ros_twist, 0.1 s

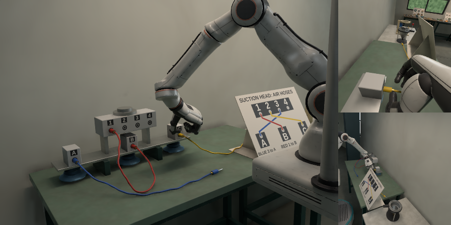R 655 144 108, 45 -3 -89, -10 -99 -2, 15, tips 24 41 155, 24 93 156, 9 62 105, -14 58 91, -31 55 83. Base. Camera -464 816 490, 86 -46 -21, -48 -87 -4

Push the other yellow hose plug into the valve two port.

twist: {linear: {x: -0.024, y: 0.004, z: 0.026}, angular: {x: 0.01, y: -0.03, z: 0.02}}
gripper: {position: 0.016}
thumb: {thumb_x: 0.000, thumb_y: 0.000, thumb_z: 0.000}
index: {index_x: 0.000, index_y: 0.000, index_z: 0.000}
middle: {middle_x: 0.000, middle_y: 0.000, middle_z: 0.000}
ring: {ring_x: 0.000, ring_y: 0.000, ring_z: 0.000}
little: {little_x: 0.000, little_y: 0.000, little_z: 0.000}
cmd_vel: {linear: {x: 0.000, y: 0.000}, angular: {z: 0.00}}
